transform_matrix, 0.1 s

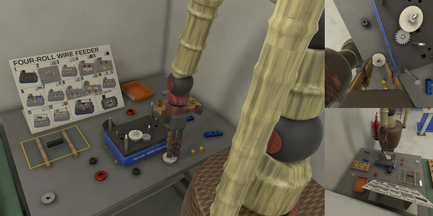R 386 38 64, 0 0 -100, 98 -22 0, 40. Base. Camera -198 441 726, 71 -42 -57, -46 -88 8
matrix: 0.216 0.976 0.001 0.386 0.976 -0.216 0.001 0.038 0.001 0.001 -1.000 0.064; gripper: 0.040
base: 0.000 0.000 0.000

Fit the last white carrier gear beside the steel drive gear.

matrix: 0.207 0.978 0.001 0.385 0.978 -0.207 0.000 0.038 0.000 0.001 -1.000 0.054
